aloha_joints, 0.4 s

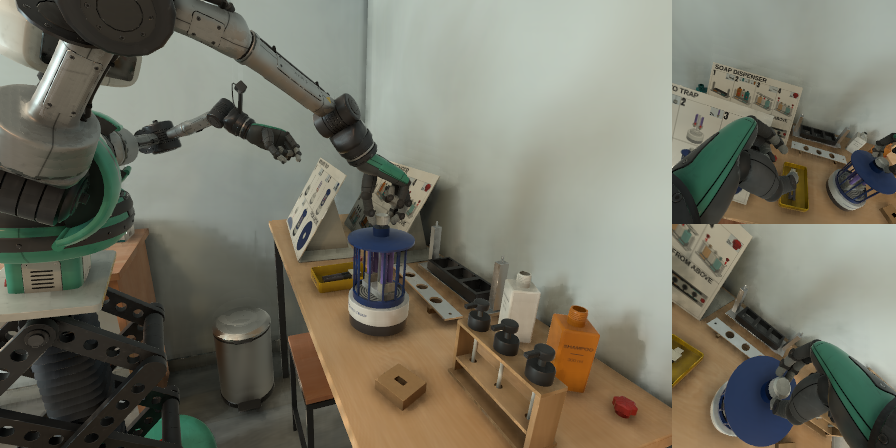R joints -21 146 19 101 106 -35 52, 587 -267 240, 1 1 -100, 99 -12 0, 29, tips 13 23 125, 24 68 125, 6 66 125, -10 43 56, -22 42 51. L joints 99 61 -74 128 -119 56 -71, 506 54 325, 21 -74 -64, -96 -27 0, 17, tips 15 -25 124, 16 -69 125, 7 -43 74, -10 -40 66, -22 -39 60. Torso joints 234. Camera 211 -812 442, 42 85 -31, 90 -44 0
[1.720, 1.072, -1.300, 2.229, -2.071, 0.976, -1.240, 0.17, 0.015, -0.025, 0.124, 0.016, -0.069, 0.125, 0.007, -0.043, 0.074, -0.010, -0.040, 0.066, -0.022, -0.039, 0.060, -0.364, 2.552, 0.326, 1.758, 1.844, -0.616, 0.905, 0.30, 0.013, 0.023, 0.125, 0.024, 0.068, 0.125, 0.006, 0.066, 0.125, -0.010, 0.043, 0.056, -0.022, 0.042, 0.051, 0.234]

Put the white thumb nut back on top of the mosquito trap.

[1.720, 1.073, -1.299, 2.229, -2.071, 0.976, -1.240, 0.17, 0.015, -0.025, 0.124, 0.015, -0.069, 0.125, 0.006, -0.044, 0.074, -0.010, -0.040, 0.065, -0.021, -0.039, 0.059, -0.367, 2.555, 0.328, 1.754, 1.845, -0.618, 0.904, 0.40, 0.015, 0.019, 0.124, 0.024, 0.073, 0.125, 0.006, 0.073, 0.125, -0.010, 0.042, 0.060, -0.022, 0.041, 0.055, 0.234]
